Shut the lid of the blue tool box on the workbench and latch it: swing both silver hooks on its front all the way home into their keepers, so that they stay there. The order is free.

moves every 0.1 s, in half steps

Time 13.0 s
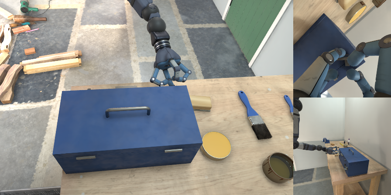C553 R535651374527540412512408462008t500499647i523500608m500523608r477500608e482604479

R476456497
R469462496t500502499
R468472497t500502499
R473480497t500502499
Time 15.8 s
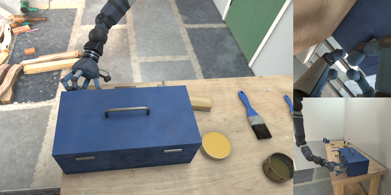C553 R448664368477539411490408463007t500500647i523500608m500523608r477500608e498606468

R499472472
R501458486
R502450496
R508448500t500501499
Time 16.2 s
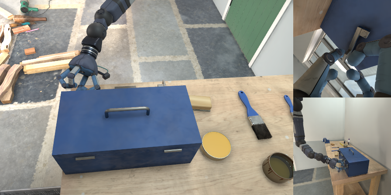C553 R448656364476539411490408462008t500499648i523500608m500523608r477500608e499606469

R518450502
R527454503
R531462504t500502499
R531472504
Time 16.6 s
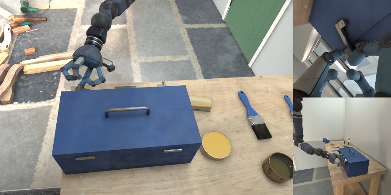C553 R454645365476539411490408462007t500500647i523500608m500523608r477500608e503606475

R527482503t500502499
R520490501t500501499
R514496501
hold
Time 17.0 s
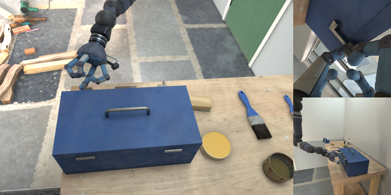C553 R457643366476539411490408462008t500499647i523500608m500523608r477500608e504605478

R505500506
R493500520
R485494538501502499500t500502499
R482474554501510499500t500501500
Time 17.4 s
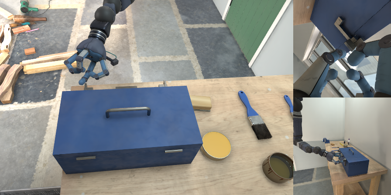C553 R455641371475540412489408462006t500501646i523500608m500523608r477500608e507604479

R483452559503518500500t500499501
R485436546504524499500
R483432529504526499500
R486448518501520499500
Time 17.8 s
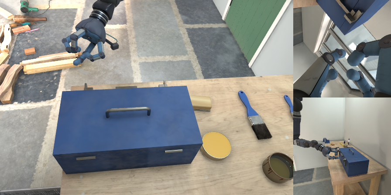C553 R452628381461542418482409462007t500500647i523500608m500523608r477500608e512602488

R492470512500512500500
R496488504500506500500
hold
hold
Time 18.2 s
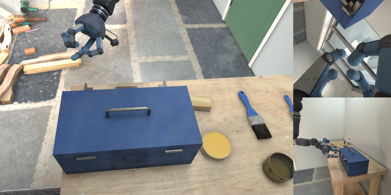C553 R451626382458543420480410462007t500500647i523500608m500523608r477500608e509601491

hold
R500500500t500498500i501500501m500500501r500500501
Rt500483506i506500515m500505515r495500515
Rt500459509i525500534m500525534r475500534
Rt500433503i550500535m500550535r450500535
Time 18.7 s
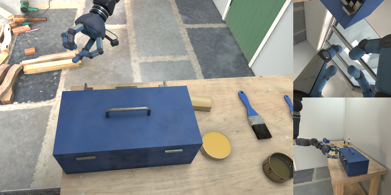C553 R451626382458543420480409462033t500481653i530500626m500530627r470500627e509601491

Rt500434494i551500521m500552521r449500521
Rt500457491m500534505
Ri518500499m500518499r482500499
hold
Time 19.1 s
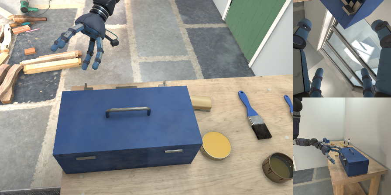C553 R451626382458543420480409462150t500416648i582500647m500582648r418500648e509601491

Rt500498499m500504499r496500499
hold
hold
hold
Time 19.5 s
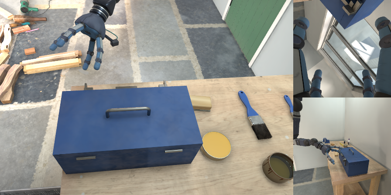C553 R451626382458543420480409462150t500414647i586500647m500586647r414500647e509601491

hold
hold
hold
hold
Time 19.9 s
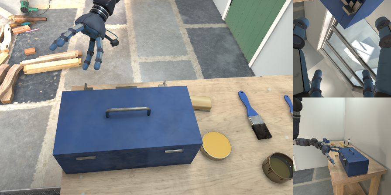C553 R451626382458543420480409462150t500414647i586500647m500586647r414500647e509601491

hold
hold
hold
hold
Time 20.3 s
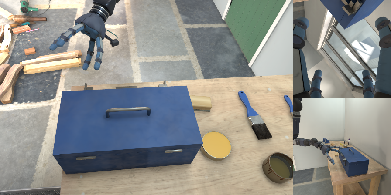C553 R451626382458543420480409462150t500414647i586500647m500586647r414500647e509601491

done
